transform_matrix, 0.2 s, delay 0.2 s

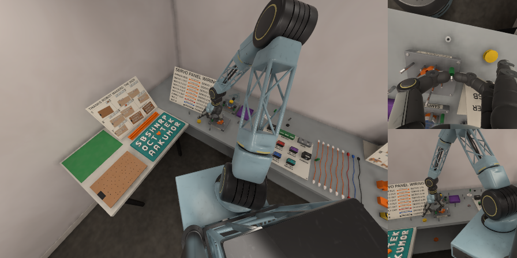R 605 -115 52, 1 -1 -100, 64 77 0, 6, tips 0 -17 158, 30 108 170, 0 12 160, -30 95 176. Base. Camera 10 186 872, 54 -13 -83, -24 -97 0
matrix: -0.767 0.641 0.006 0.605 0.641 0.767 -0.006 -0.115 -0.009 -0.001 -1.000 0.052; gripper: 0.006; thumb: 0.000 -0.017 0.158; index: 0.030 0.108 0.170; middle: 0.000 0.012 0.160; ring: -0.030 0.095 0.176
base: 0.000 0.000 0.000

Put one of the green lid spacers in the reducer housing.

matrix: -0.767 0.641 0.008 0.605 0.641 0.767 -0.007 -0.115 -0.010 -0.001 -1.000 0.052; gripper: 0.008; thumb: 0.000 -0.018 0.158; index: 0.030 0.109 0.170; middle: 0.000 0.014 0.160
